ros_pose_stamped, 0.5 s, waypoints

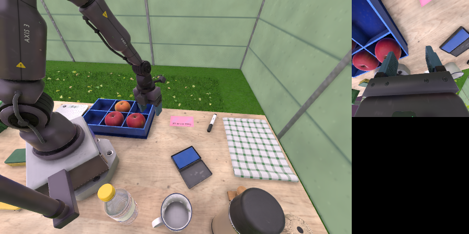R 313 -10 150, 1 -6 -100, 49 -87 6, 66. Camera 122 -416 530, 45 56 -70, 78 -63 0
pose: {position: {x: 0.3129, y: -0.0104, z: 0.1501}, orientation: {x: 0.967, y: 0.254, z: -0.001, w: 0.030}}
gripper: {position: 0.0655}

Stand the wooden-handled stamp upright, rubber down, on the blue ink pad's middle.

pose: {position: {x: 0.3593, y: -0.1992, z: 0.1574}, orientation: {x: 0.995, y: 0.067, z: -0.018, w: 0.075}}
